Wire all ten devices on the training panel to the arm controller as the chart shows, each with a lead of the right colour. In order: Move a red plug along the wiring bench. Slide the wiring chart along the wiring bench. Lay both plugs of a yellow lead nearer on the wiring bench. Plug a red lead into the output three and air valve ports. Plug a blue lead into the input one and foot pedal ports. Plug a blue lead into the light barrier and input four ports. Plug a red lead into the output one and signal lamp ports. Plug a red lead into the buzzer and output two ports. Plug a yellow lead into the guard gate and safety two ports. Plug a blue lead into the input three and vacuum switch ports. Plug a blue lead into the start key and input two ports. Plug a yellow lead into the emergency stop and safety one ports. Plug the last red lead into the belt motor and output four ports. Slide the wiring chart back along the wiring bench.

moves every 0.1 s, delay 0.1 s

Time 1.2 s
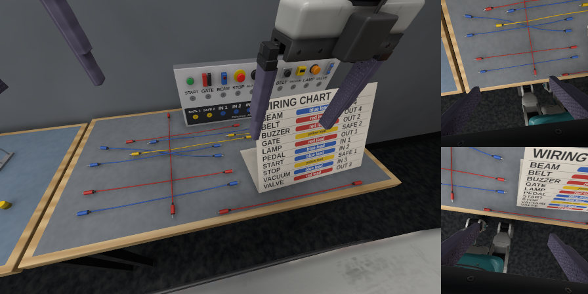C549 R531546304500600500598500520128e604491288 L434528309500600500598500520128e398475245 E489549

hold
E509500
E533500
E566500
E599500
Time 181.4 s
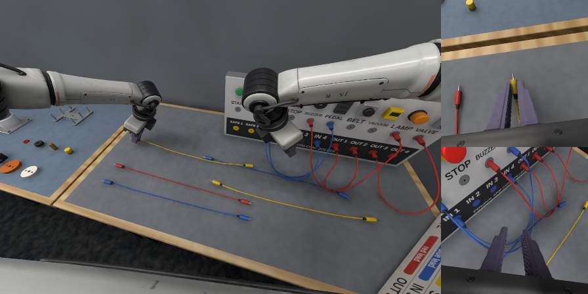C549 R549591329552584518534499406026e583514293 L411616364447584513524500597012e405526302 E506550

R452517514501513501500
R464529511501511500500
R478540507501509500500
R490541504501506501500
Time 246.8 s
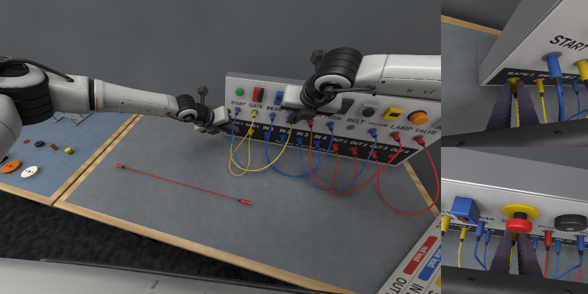C549 R562586358514585552597500475011e610516277 L515610371559570541580444479011e418530308 E506550

hold
hold
hold
hold
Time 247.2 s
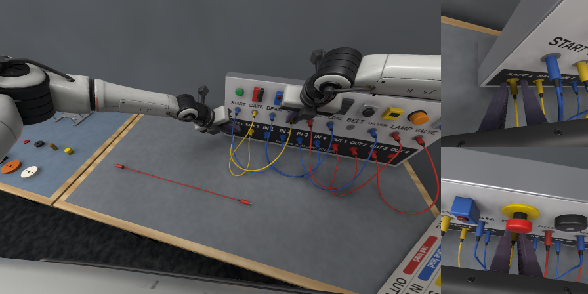C549 R562586358514585552597500475011e610516277 L516610371559570541580444479024e418530308 E506550

hold
R500498497 L497498497
R496489486500502500500 L488489488500499500497
R492481475500506500500 L478480479500496502500
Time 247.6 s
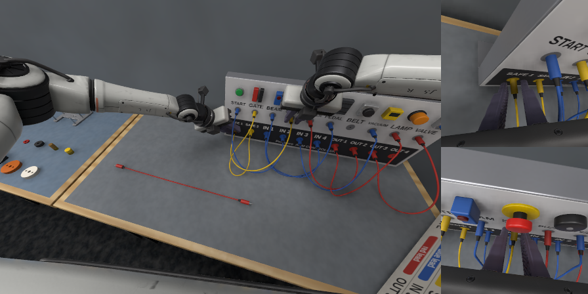C549 R562586358514585551597500475023e610516277 L515610370559570541580444479024e418529307 E506549

R489484471500511500500 L472477474500490504500
R488492471500515500500 L469478473500485506500
R488497473500518500500 L468478475500483507500
R488499474500518500500 L468479477500483507500
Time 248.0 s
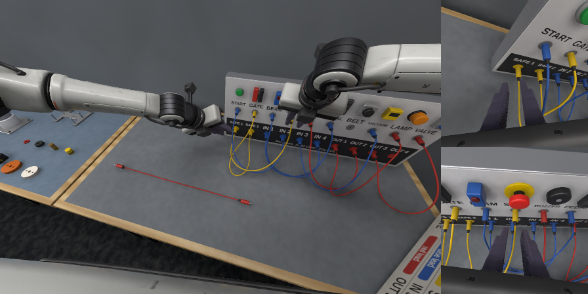C549 R557580346521584549592500461023e608512277 L504601360549572548585448490021e405524302 E506549

R488501475500518499500 L466484478500483507500
R487504476500518499500 L464490481499483507500
R485507478500518500500 L461496485498482507500
R485510479499518501500 L459502487497482508500
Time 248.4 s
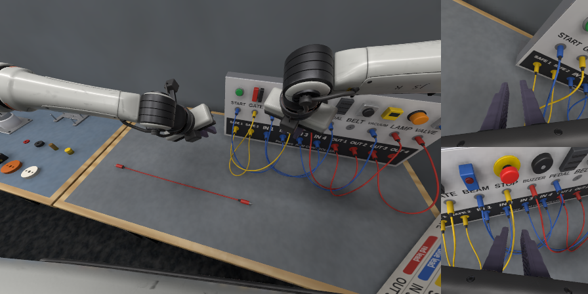C549 R552580335534584542578500437023e599509284 L489593351529576559589457513021e399520298 E506549

R485512480499517500500e472502515 L456506490497482508500e496494496
R484514481500517500500e470501514 L455509491497483507500e495495495
R483516482500518500500e467498512 L455511492496483507500
R483517483500518500500e467500511 L455510492496482507500
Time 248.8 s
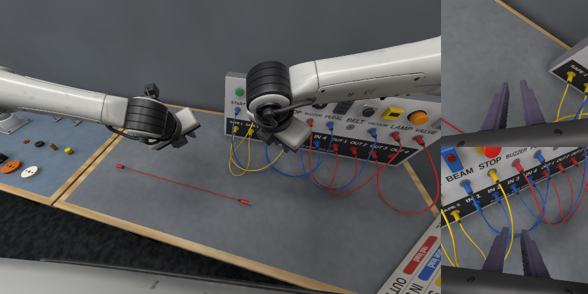C549 R545585326544584532558500419023e587510290 L471595346505580560586466537021e396518296 E506550

R483517484500518500500e469501509 L455509492496482506500
R483517483500517500500e469500507 L455509492496483506500
R483516483500517500500e472503506 L455510492496483506500
R483516483500518501500 L456510493495483506500
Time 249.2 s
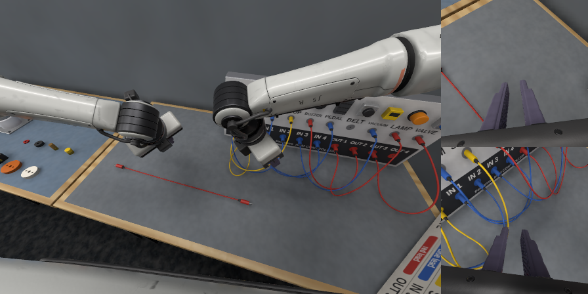C549 R538593319551584519534500406023e572510294 L451599343483583554576476561021e393518294 E506550

R484517483500518501500 L456510493494482505500
R484518483500517500500 L456509493495482505500
R483517483500517500500 L455509492495483505500
R483517483500517500500 L455509492494483504500
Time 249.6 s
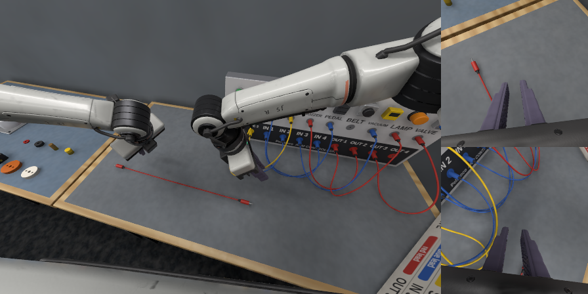C549 R530601310555584503505500400023e561518297 L429604339462584538556488582021e388521290 E506550

R483519483500517500500 L455511492494483504500
R483521482500517500500 L457514493495484504500
R484522483500514501500 L464517494496487503500
R487520487500509501500 L474518496497492502500e496505497
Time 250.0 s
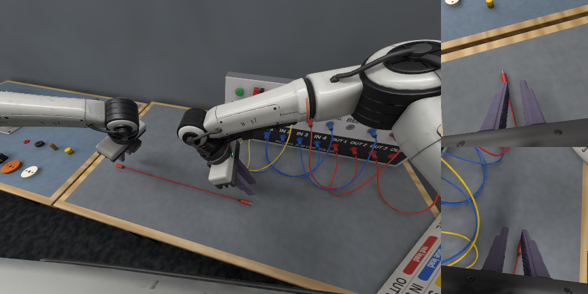C549 R523608304554583490481500402023e555524298 L412609336451584522537497593021e384523287 E506549

R493512492500505500500 L487512497e500502500
L497503499500499501500
R500500500
hold
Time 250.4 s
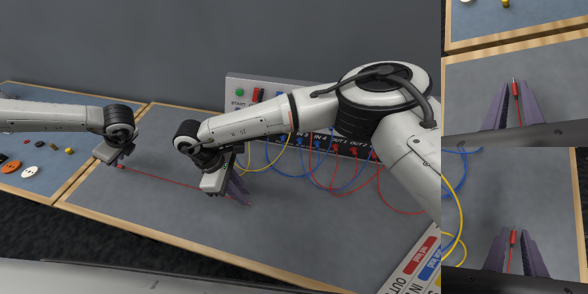C549 R519614300553583485472500404023e552528298 L405614335448584516530500595021e384525287 E506549

L500500501
hold
R500506500 L500506500
R500515500500501501500 L499516499500499499500
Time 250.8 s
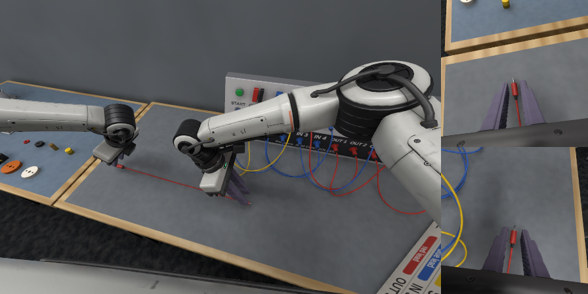C549 R519614300553584485472500404023e552528298 L405614335448584516530500595021e384525287 E506550

R500520500 L498521500500498499500
R500519501 L499519500
R500513501 L500513500
R500505500
